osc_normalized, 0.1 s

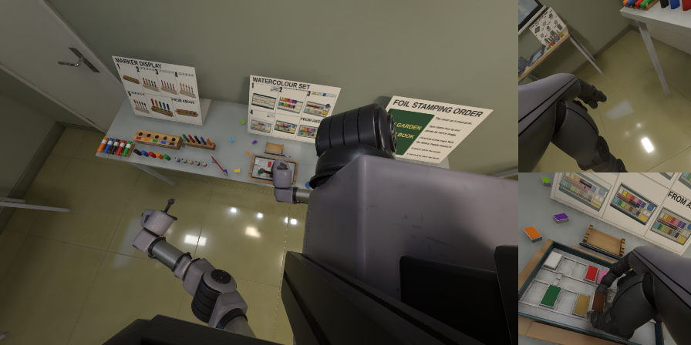R 154 -341 42, 20 12 -97, -17 -97 -15, 13, tips 14 27 124, 22 66 125, 5 45 63, -12 42 56, -28 40 51. L 622 -23 60, 0 0 -100, -100 0 0, 96, tips 15 12 123, 26 -105 124, 5 -106 125, -16 -106 122, -40 -102 103. Base. Camera 170 -51 887, 6 -31 -95, -98 -19 0

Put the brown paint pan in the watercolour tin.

[-0.002, 0.002, -0.001, 0.000, 0.000, 0.000, 1.00, 0.000, 0.000, 0.000, 0.000, 0.000, 0.000, 0.000, 0.000, 0.000, 0.000, 0.000, 0.000, 0.000, 0.000, 0.000, 0.000, 0.000, 0.000, 0.000, 0.000, 0.000, -1.00, 0.000, 0.000, 0.000, 0.000, 0.000, 0.000, 0.000, 0.000, 0.000, 0.000, 0.000, 0.000, 0.000, 0.000, 0.000, 0.000, 0.000, 0.000]
